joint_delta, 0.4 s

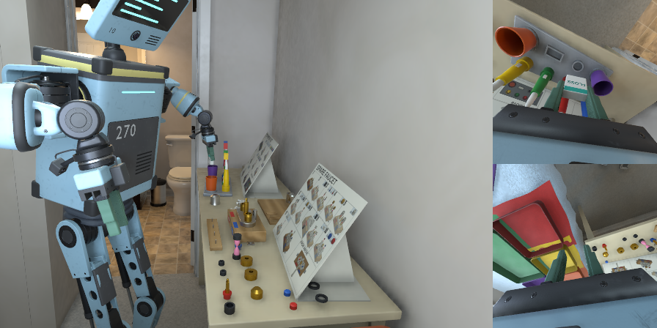R joints 97 93 -91 126 -95 74 -166, 344 -424 1046, 24 9 -97, -34 94 0, 33. L joints 74 133 -104 116 87 -45 21, 70 650 952, 13 11 -99, -61 79 1, 39. Torso joints 515. Base. Camera 761 -937 1317, -29 93 -22, 95 31 4

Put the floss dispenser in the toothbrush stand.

R498498498498499498500500 L515421400540360576526461 T501 B500500500
